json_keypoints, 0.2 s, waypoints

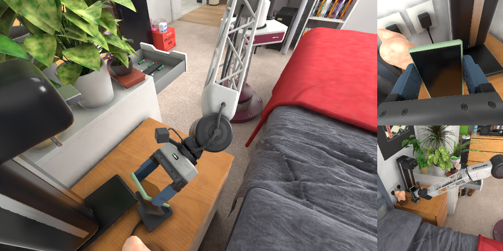R 976 -739 149, 40 -87 -27, -91 -42 0, 70. Camera 1154 -680 527, -66 14 -74, 23 97 -2
{"arm": {"points": [928.0, -633.8, 181.3, 1017.1, -719.7, 148.5, 935.8, -757.5, 148.8]}}

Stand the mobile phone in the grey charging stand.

{"arm": {"points": [931.1, -640.9, 175.4, 1016.4, -728.2, 142.3, 944.4, -762.1, 142.1]}}
